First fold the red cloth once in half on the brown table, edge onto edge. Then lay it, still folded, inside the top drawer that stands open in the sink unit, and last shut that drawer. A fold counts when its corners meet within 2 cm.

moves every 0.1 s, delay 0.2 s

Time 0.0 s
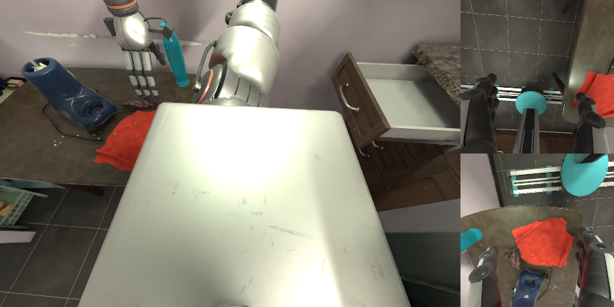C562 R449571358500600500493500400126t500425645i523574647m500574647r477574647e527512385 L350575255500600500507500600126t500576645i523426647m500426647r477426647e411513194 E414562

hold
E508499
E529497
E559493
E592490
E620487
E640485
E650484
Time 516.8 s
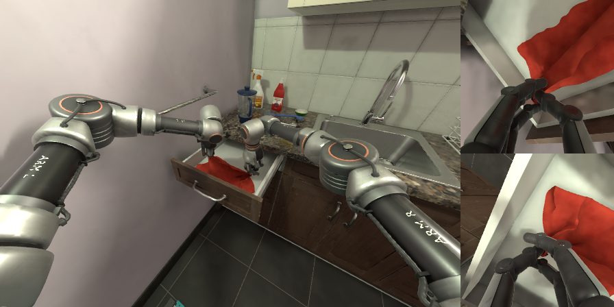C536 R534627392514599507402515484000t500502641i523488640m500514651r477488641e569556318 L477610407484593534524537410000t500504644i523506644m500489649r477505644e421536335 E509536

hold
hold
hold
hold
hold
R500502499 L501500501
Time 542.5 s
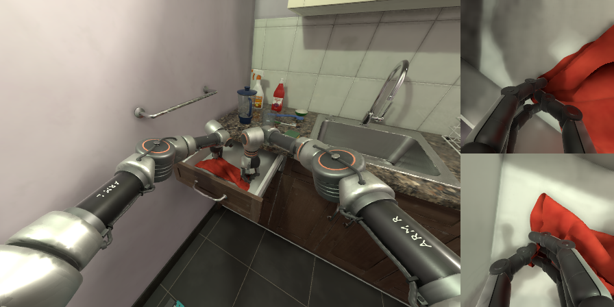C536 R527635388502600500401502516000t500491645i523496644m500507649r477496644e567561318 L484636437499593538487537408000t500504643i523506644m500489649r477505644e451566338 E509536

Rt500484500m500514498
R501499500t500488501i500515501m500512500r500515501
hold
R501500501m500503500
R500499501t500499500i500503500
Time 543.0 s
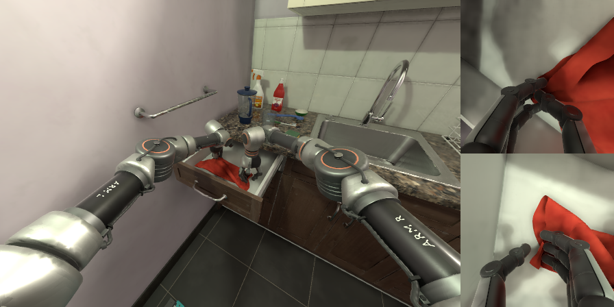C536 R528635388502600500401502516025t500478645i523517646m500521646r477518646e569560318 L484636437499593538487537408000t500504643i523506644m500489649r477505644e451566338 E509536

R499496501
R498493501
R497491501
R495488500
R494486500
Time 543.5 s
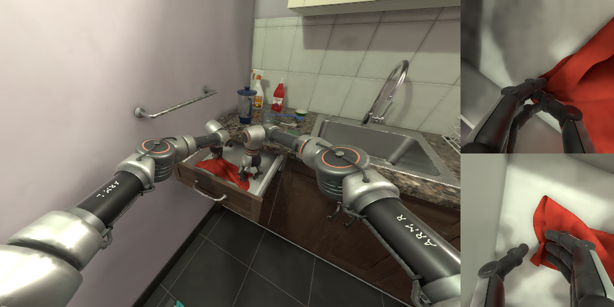C536 R528632388502600500401502516028t500476645i523522646m500522646r477522647e568559318 L484636437499593538487537408000t500504643i523506644m500489649r477505644e451566338 E509536

R495487498
R496491497
R497495499
hold
hold
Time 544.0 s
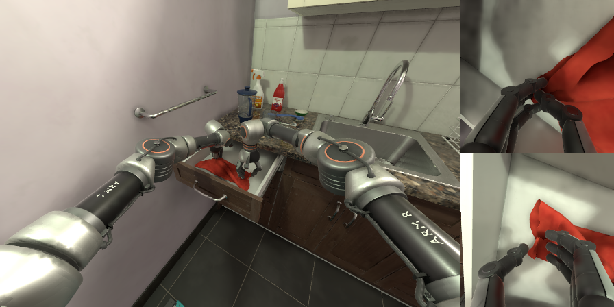C536 R525626387502600501401502516028t500476645i523522646m500522646r477522647e568555318 L484636437499593538487537408000t500504643i523506644m500489649r477505644e451566338 E509536

hold
hold
R499501501500497503500
R498501502500493505500
R496502503500490507500
R495503503500487509500
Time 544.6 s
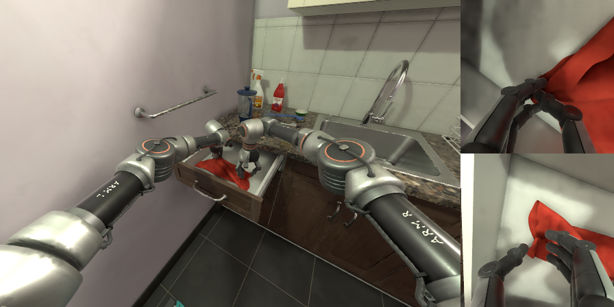C536 R525626388500600500401500514028t500476645i523522646m500522646r477522647e569555318 L484636437499593538487537408000t500504643i523506644m500489649r477505644e451566338 E509536

R494505501500485510500
R494507499500485510500
R494506498500488508500
R495506499499491505500
R498508499
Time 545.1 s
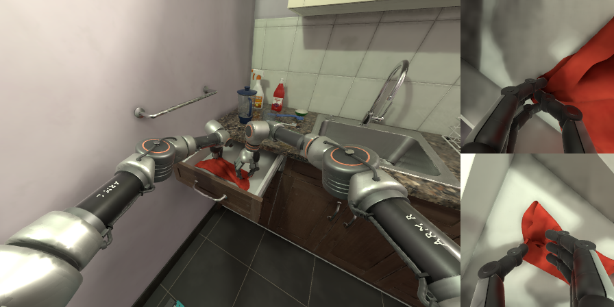C536 R521628388483598498402483488029t500476645i523522646m500522646r477522647e573560318 L484636437499593538487537408000t500504643i523506644m500489649r477505644e451566338 E509536

R500510499500499501500
R503510499
R505510499
R505509498
R504507498
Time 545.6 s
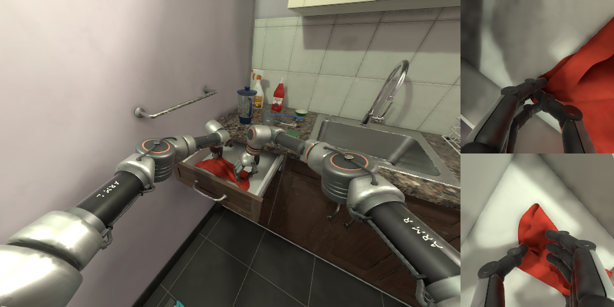C536 R521632387479598496404479482029t500476645i523522646m500522646r477522647e574564318 L484636437499593538487537408000t500504643i523506644m500489649r477505644e451566338 E509536

R502506499
R501505501
R501503501
hold
hold
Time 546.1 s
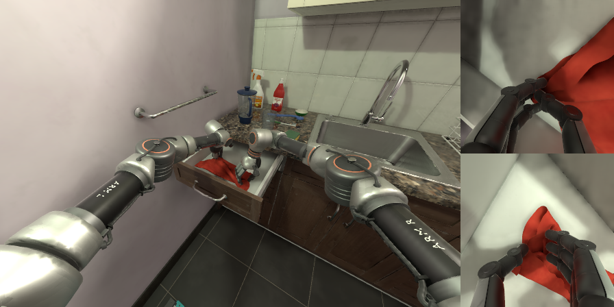C536 R522635386479598497404479482028t500477645i523522646m500522646r477522647e576565317 L484636437499593538487537408000t500504643i523506644m500489649r477505644e451566338 E509536

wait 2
R500499501t500498501
R500495500
R499490500500500499500
R500485500500501497500
R499484500501503493500t500501500
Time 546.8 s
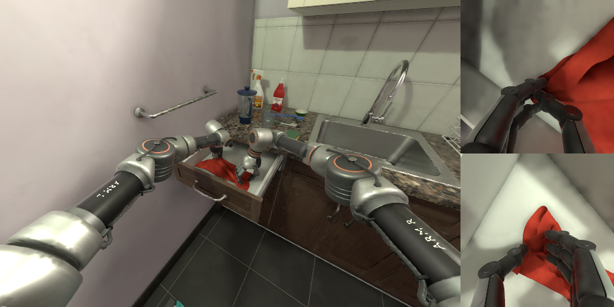C536 R523634386480598496404479482029t500476645i523522646m500522646r477522647e576563317 L484636437499593538487537408000t500504643i523506644m500489649r477505644e451566338 E509536

R499486500501504490500
R499489500501504491500
R499493499501503493500
hold
hold
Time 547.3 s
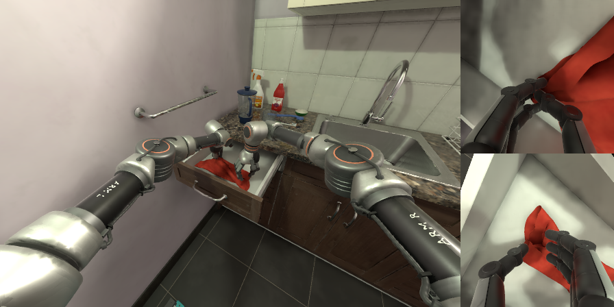C536 R523626386493600499401493488028t500477645i523522646m500522646r477522647e572556318 L484636437499593538487537408000t500504643i523506644m500489649r477505644e451566338 E509536

R500500501
hold
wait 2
L500501501501501500500t500493496i500498500m500513494r500498500
L501499501502502500500t500503499i500488502m500505496r500489502
L501497502503502500500t500514501i500480502m500495497r500485502
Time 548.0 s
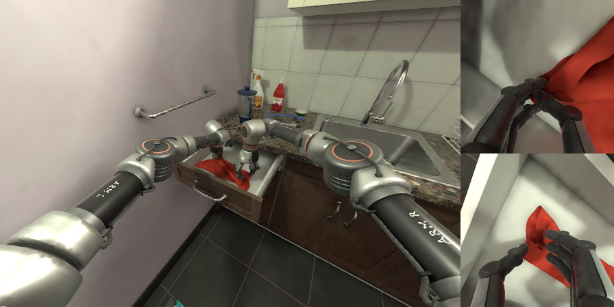C536 R523626386495600500401495488028t500477645i523522646m500522646r477522647e572555318 L484636437499593538487537408000t500504643i523506644m500489649r477505644e451566338 E509536

L501497503503502500500t500518502i500477503m500491498r500480503
L501497503503502499500t500518502i500482502m500489499r500483502
L501498504503503500500t500512501m500493500r500488501
L500499504503503500500t500509501i500495500m500498500
L501500504503502500500t500506501
